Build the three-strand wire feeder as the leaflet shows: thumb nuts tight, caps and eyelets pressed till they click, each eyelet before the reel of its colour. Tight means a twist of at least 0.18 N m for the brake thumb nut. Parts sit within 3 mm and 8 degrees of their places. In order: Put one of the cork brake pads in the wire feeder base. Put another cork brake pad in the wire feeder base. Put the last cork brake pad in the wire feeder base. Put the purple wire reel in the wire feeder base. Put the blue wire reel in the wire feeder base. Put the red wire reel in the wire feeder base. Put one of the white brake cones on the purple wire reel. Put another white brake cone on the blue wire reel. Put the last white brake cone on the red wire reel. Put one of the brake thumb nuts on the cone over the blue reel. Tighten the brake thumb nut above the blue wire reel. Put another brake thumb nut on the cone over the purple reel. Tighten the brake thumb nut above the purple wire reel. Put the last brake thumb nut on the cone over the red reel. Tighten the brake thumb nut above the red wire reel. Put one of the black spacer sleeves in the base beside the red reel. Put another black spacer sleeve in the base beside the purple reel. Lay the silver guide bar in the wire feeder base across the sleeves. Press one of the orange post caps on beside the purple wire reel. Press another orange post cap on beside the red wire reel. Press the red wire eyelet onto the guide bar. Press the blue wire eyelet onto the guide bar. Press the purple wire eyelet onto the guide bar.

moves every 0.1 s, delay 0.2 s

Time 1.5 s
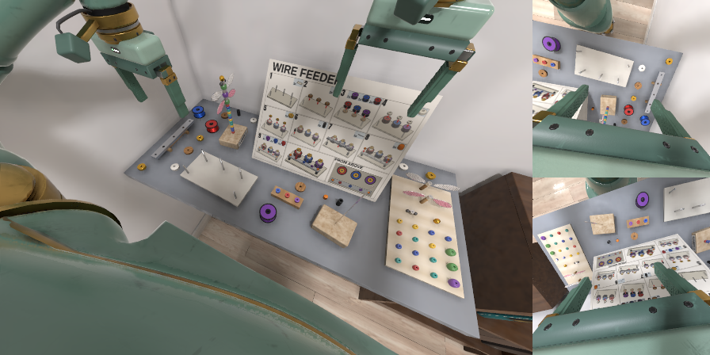C557 R545548316500600500411500546110e591499259 L444562333500600499410500544110e384537305 E527557

hold
L504498499
L512497498
R500500499 L523497497500499500500
R500499499 L534497496e521489522
L541498494499499500500e526487525
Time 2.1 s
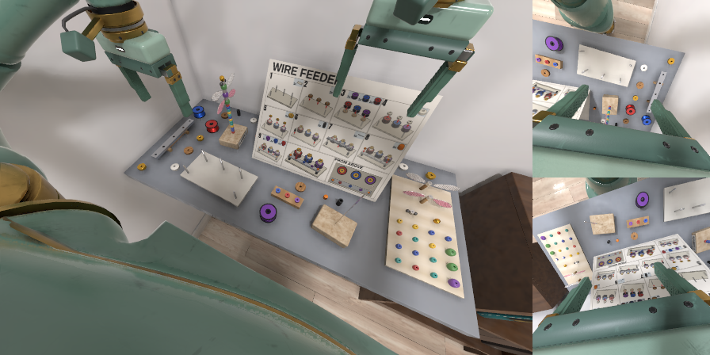C557 R545548316500600500411500546110e591499259 L448562333500600499410500544110e386537307 E527557

L544500492500498500500e529487525
L542503492e529487522
L537503493500499499500
L529507495500499499500
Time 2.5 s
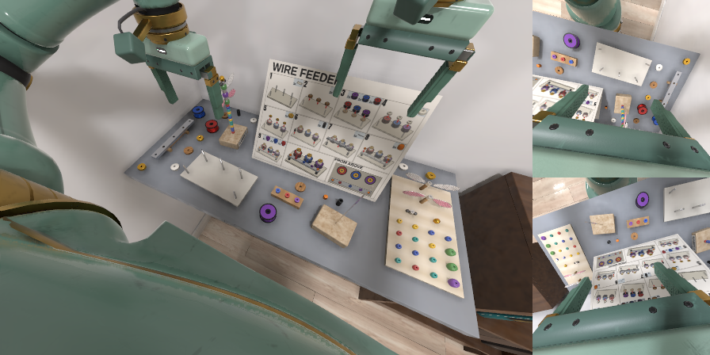C557 R545548316500600500411500546110e591499259 L465562331499600499409499542110e397532318 E527557

L521512496
L512514497500499499500
L505511499
L501506500
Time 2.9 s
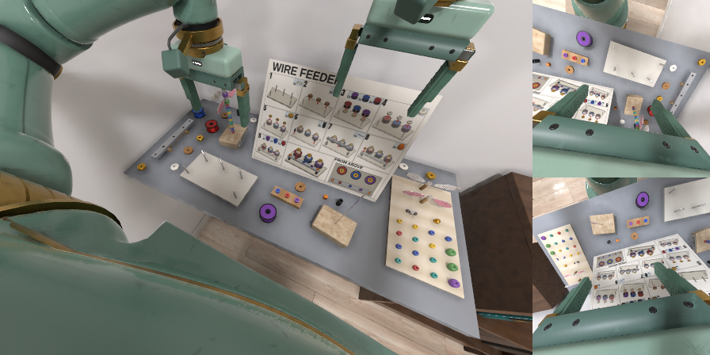C557 R545548316500600500411500546110e590499259 L476565329499600499409499541110e407531324 E527557

L500502499
hold
hold
hold
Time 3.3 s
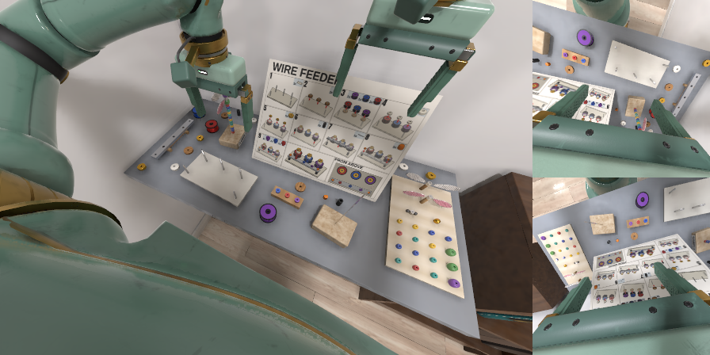C557 R545548316500600500411500546110e591499259 L477568328500600499408500540110e408533325 E527557

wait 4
R500500499
hold
R500500500e500498500 Le499500499
R500500500e500497500 L500500499e499498498
Re500496500 Le499496497
R500501499e500495500 Le498496497
Re500493499 L500500500e498495496
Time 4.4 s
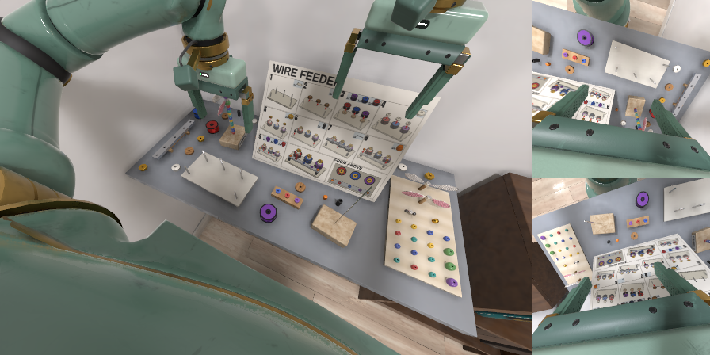C557 R545550317500600500411500546110e591500260 L478570329500600499408500540110e408534325 E527557

Re500493499 Le498494495
Re500492499 Le498492495
Re499491499 Le498492495
Re499491499 Le498492495
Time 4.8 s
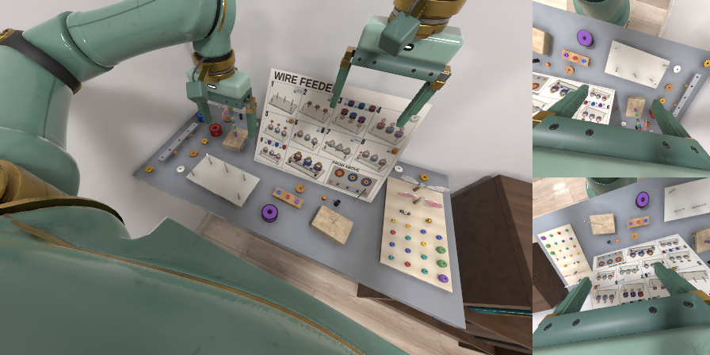C557 R547555319500600500411500546110e592502262 L479576331500600499408500540110e409537326 E527557

Re499491499 Le498492494
Re499491499 Le498491494
Re499491499 Le498490494
Re499491499 Le498490494
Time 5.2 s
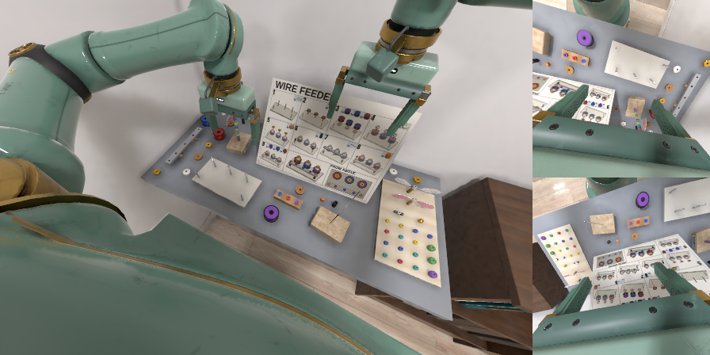C557 R548565322500600500411500546110e593508265 L480585334500600499408500540110e410543327 E527557

Re499491499 Le499490494
Re499491499 Le499491494
R500499499e499492499 Le499492495
Re499494499 Le499493496
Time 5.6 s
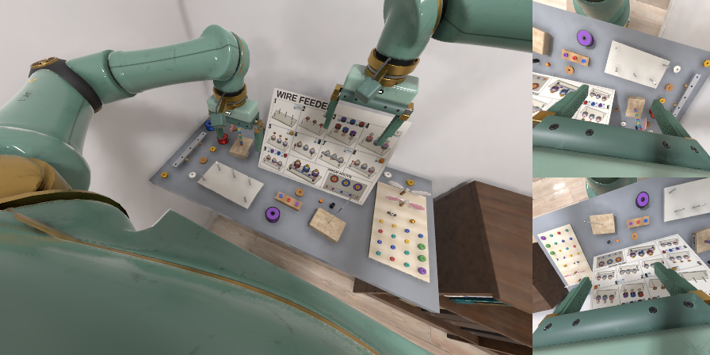C557 R550575325500600500411500546110e594514268 L482595337500600499408500540110e411548327 E527557

Re499495500 Le499494497
L500498500
Re499496500 Le499496498
R500498499
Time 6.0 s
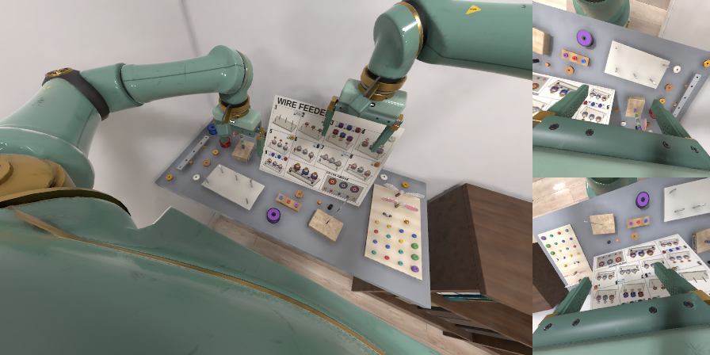C557 R551582326500600500411500546110e594518269 L483602339500600499408500540110e412552327 E527557

hold
hold
hold
hold
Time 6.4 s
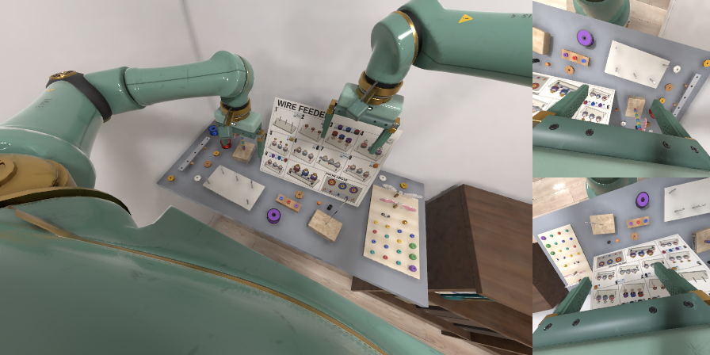C557 R551584327500600500411500546110e594519270 L483604340500600499408500540110e412553327 E527557

hold
hold
B503501496
B507504491
B512506485
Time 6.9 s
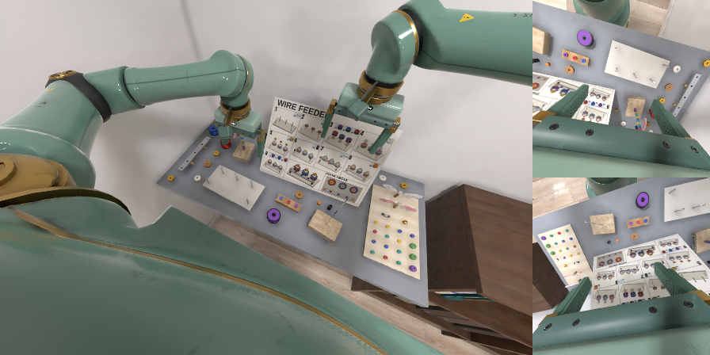C557 R551583327500600500411500546110e594518270 L483604340500600499408500540110e412553327 E527557

B516508480
L500500500 B520510476
B523511473
B524511471
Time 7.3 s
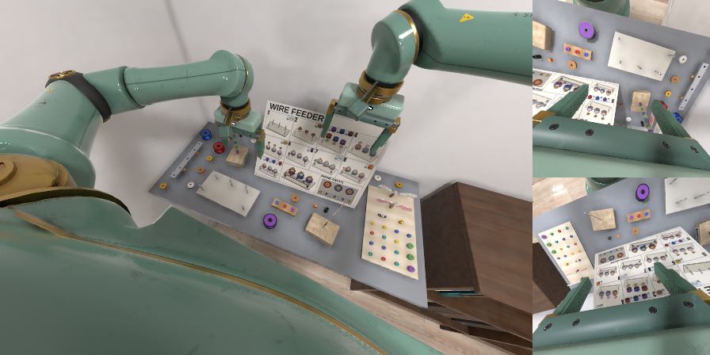C557 R551583327500600500411500546110e594518269 L483604340500600499408500540110e411553325 E527557

B525512469
B524512470
B522511472
B520510476
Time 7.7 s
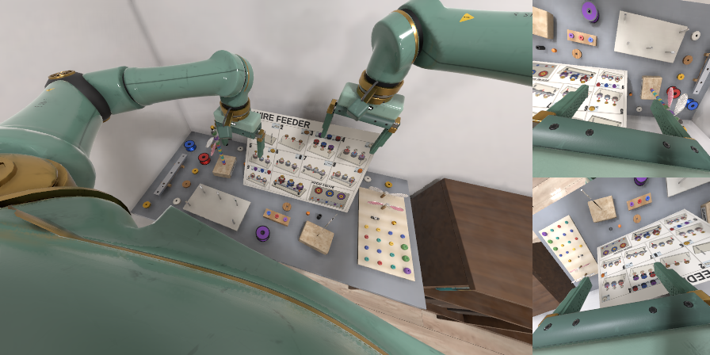C557 R551583327500600500411500546110e594518269 L483604339500600499408500540110e411553325 E527557

B517508480
B513506484
B508504490
hold
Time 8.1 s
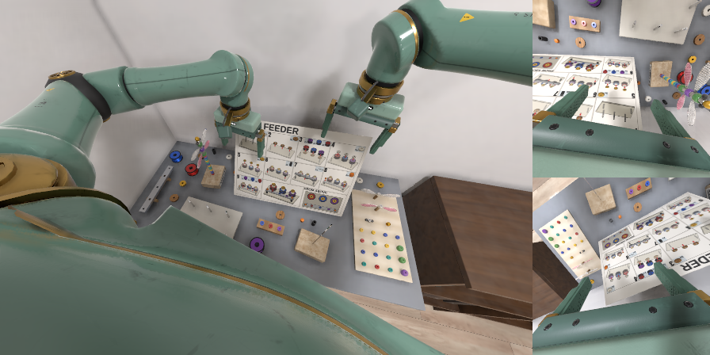C557 R551583327500600500411500546110e594518269 L483604339500600499408500540110e411553325 E527557

hold
hold
hold
hold
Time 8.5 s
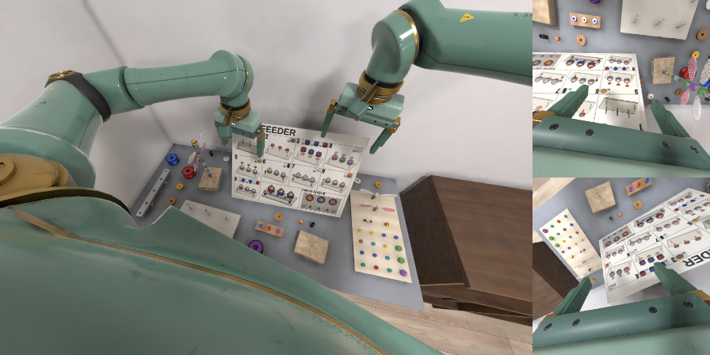C557 R551583327500600500411500546110e595518270 L483604340500600499408500540110e412553327 E527557

hold
hold
L498491500500499500460
L496483502499499500460
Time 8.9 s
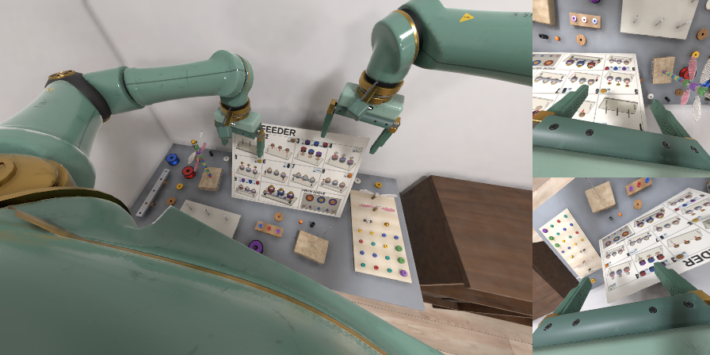C557 R551583327500600500411500546110e594518269 L483604339500600499408500540110e412553327 E527557

L489483506498497501460
L481488511497495501476
L471495518496494502500
L463502525495493502500
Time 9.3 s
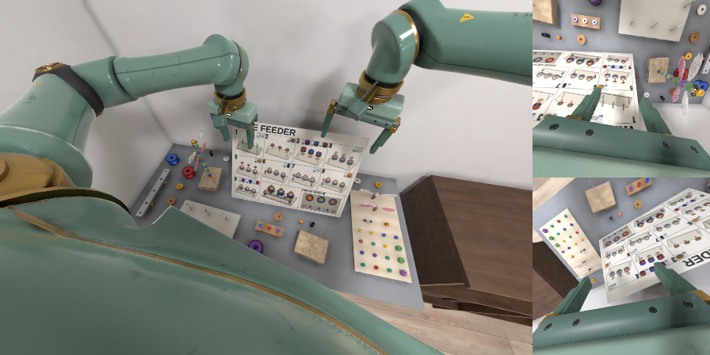C557 R551583327500600500411500546110e594518269 L479598342499600497407500537053e410550327 E527557

L460505531496494501500
L460504534498497501500
L461503535500498501500
L460503535
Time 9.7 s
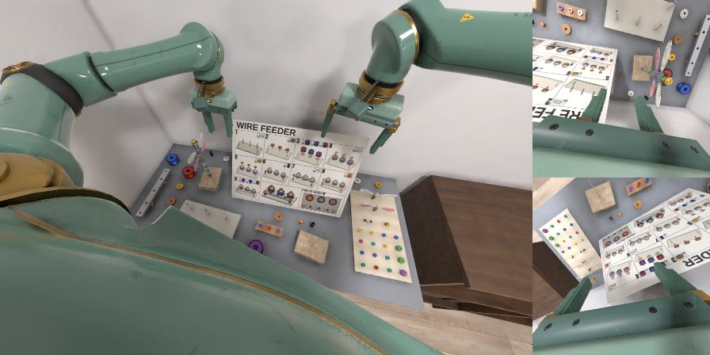C557 R551583327500600500411500546110e595518269 L464599353498600491404501528050e403547323 E527557

L458504532502501500500
L456506529503502500500
L458510521504503500500
L462513515504504499500
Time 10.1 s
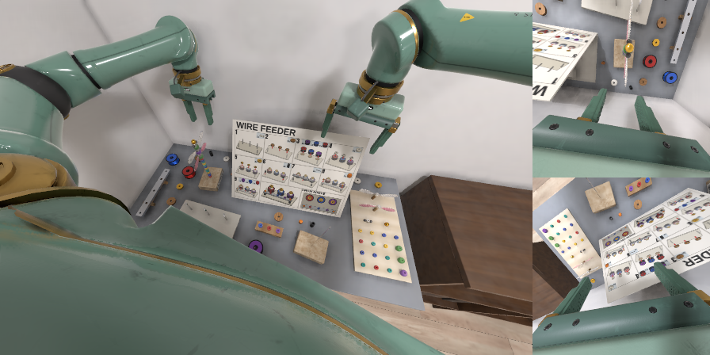C557 R551583327500600500411500546110e594518269 L446600368498600491404501528050e399547320 E527557

L469521510504504499500
L475531506504503499500
L482540503503502500500
L487547502502501500500
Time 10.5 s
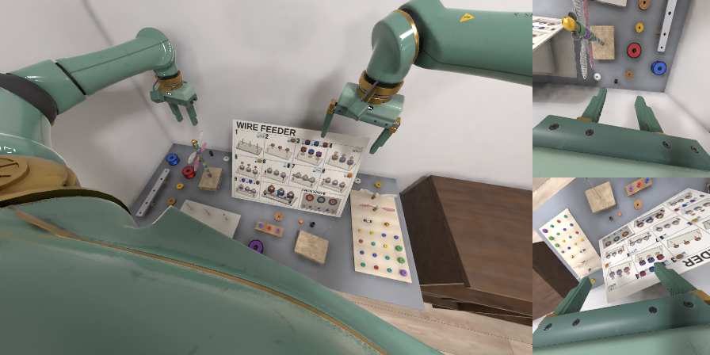C557 R551583327500600500411500546110e595518270 L431608374499600496406501533050e394548316 E527557

L492551502502501500500
L494553502
L497554501
L499552501
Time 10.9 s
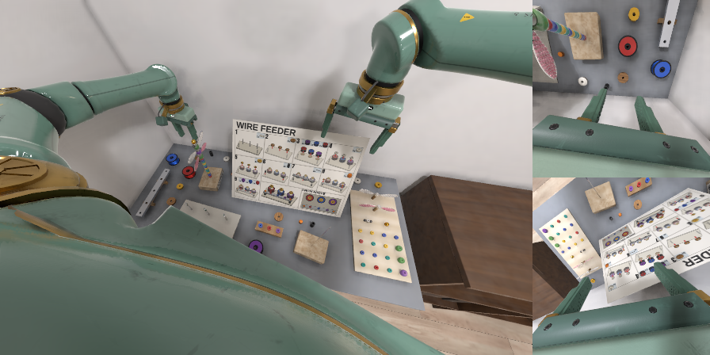C557 R551583327500600500411500546110e594518269 L425629376499600498406500535050e394553314 E527557

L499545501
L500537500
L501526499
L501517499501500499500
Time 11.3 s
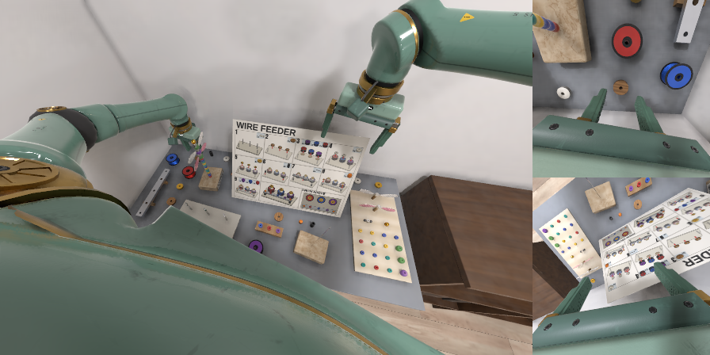C557 R551583327500600500411500546110e594518269 L424650376499600498406500535050e400563316 E527557

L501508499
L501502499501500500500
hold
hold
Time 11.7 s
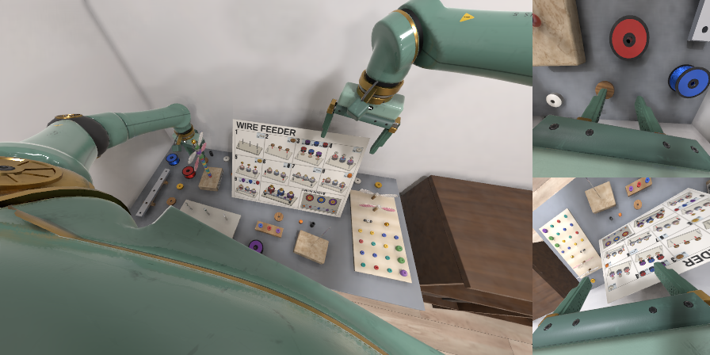C557 R551583327500600500411500546110e594518269 L424657376500600499406501535050e403568316 E527557

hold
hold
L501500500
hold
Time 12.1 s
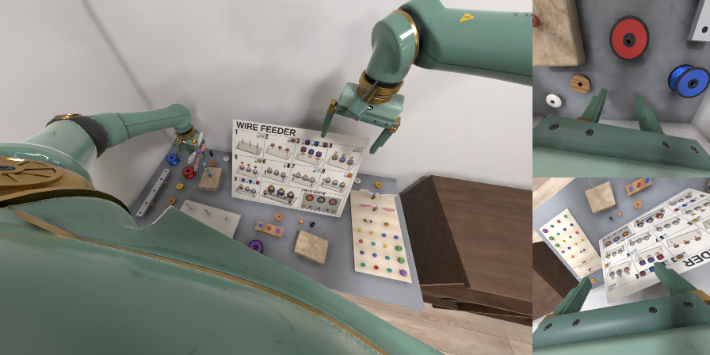C557 R551583327500600500411500546110e594518269 L424657376500600500406500535050e403568316 E527557

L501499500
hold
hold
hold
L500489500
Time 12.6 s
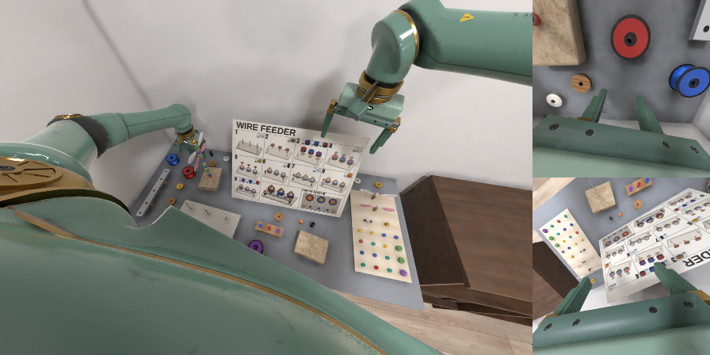C557 R551583327500600500411500546110e594518269 L424657376500600500406500535050e403568316 E527557

L500477500
L500463499
L502452498
L507447498
